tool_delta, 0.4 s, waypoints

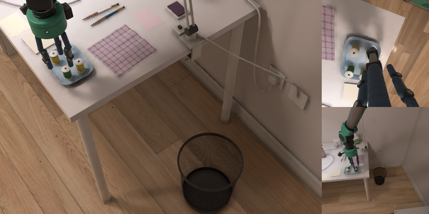R -341 1079 942, 0 100 -1, 11 -1 -99, 56. Camera 1935, -3 82 58, 100 3 0

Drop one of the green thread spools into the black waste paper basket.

R506487558501500500500
